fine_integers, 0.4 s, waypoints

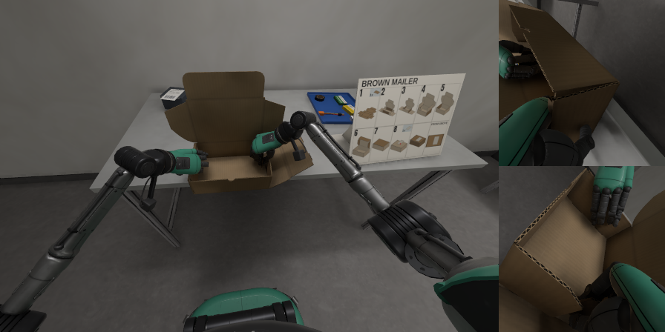R 559 -119 818, 19 -2 -98, 14 99 0, 0, tips 16 37 125, 22 48 125, 4 49 123, -12 49 121, -27 48 109. L 547 137 837, 69 22 -69, -8 97 24, 9, tips 30 -59 109, 25 -85 129, 6 -81 125, -13 -79 122, -28 -103 103. Base. Head -8 40. Camera 143 -11 1272, 66 -10 -75, -13 -99 2
55948,-11891,81827,2084,29441,-150,0,1570,3679,12466,2170,4843,12508,427,4941,12316,-1188,4886,12100,-2705,4849,10864,54737,13705,83681,207,23563,3202,903,3019,-5917,10851,2523,-8501,12863,604,-8139,12495,-1344,-7857,12186,-2802,-10323,10287,0,0,0,-1335,7001

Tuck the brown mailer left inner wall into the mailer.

55787,-12010,80037,2015,29616,-276,0,1873,6834,10961,1923,3325,11762,446,4655,12177,-1194,4779,12012,-2660,4732,10831,55445,13854,83017,-26,22859,3205,0,2857,-6833,10237,2503,-8326,12869,562,-7362,12335,-1336,-7082,12080,-2849,-10455,10181,-16,-3,3,-1333,6996
